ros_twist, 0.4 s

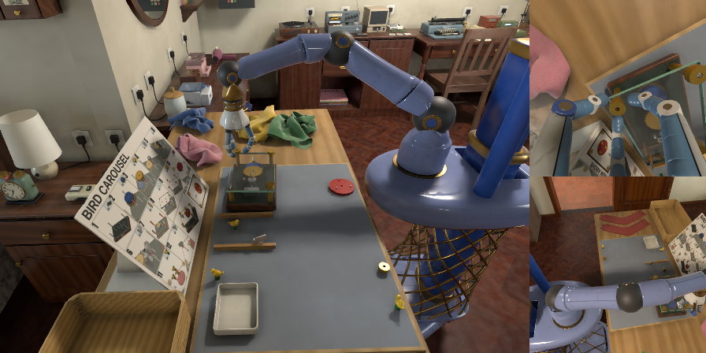R 646 -70 101, 0 0 -100, -52 85 0, 34, tips 0 -25 146, 22 13 147, -21 12 146. Base. Camera 556 849 648, 0 -81 -58, -100 2 -3

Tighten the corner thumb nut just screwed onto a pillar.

twist: {linear: {x: 0.000, y: 0.001, z: 0.002}, angular: {x: 0.00, y: 0.00, z: 1.34}}
gripper: {position: 0.025}
thumb: {thumb_x: 0.000, thumb_y: 0.011, thumb_z: 0.000}
index: {index_x: -0.010, index_y: -0.006, index_z: 0.000}
middle: {middle_x: 0.010, middle_y: -0.005, middle_z: 0.000}
cmd_vel: {linear: {x: 0.000, y: 0.000}, angular: {z: 0.000}}
